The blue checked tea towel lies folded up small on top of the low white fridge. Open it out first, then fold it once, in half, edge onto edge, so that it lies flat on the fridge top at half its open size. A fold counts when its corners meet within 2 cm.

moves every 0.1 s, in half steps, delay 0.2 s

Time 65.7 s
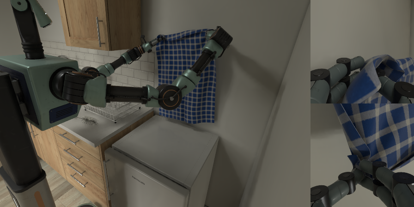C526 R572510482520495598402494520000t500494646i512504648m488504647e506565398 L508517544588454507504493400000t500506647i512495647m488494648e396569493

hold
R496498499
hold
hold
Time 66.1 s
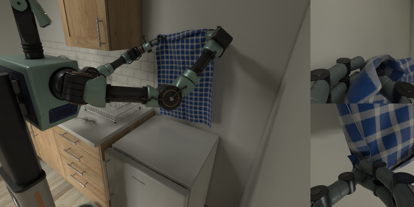C526 R573510482520495598402494520000t500494646i512504648m488504647e506565398 L508517544588453507504493400000t500506647i512495647m488494648e396569493

hold
hold
hold
hold
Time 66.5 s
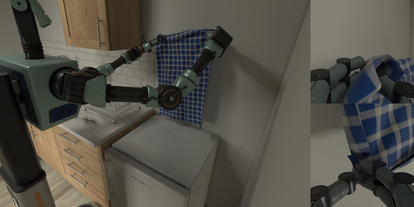C526 R573510482520495598402494520000t500494646i512504648m488504647e506565398 L508517544588453507504493400000t500506647i512495647m488494648e396569493

hold
hold
hold
hold
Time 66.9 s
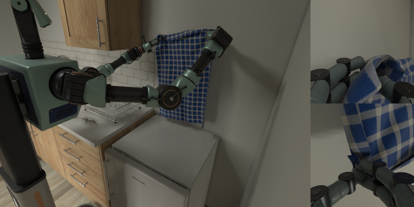C526 R573510482520495598402494520000t500494646i512504648m488504647e506565398 L508517544588453507504493400000t500506647i512495647m488494648e396569493

hold
hold
hold
hold
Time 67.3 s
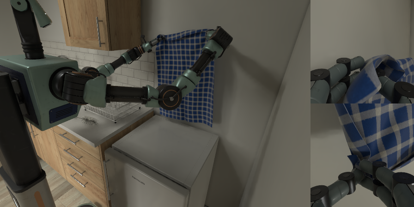C526 R573510482520495598402494520000t500494646i512504648m488504647e506565398 L508517544588453507504493400000t500506647i512495647m488494648e396569493

hold
hold
hold
hold
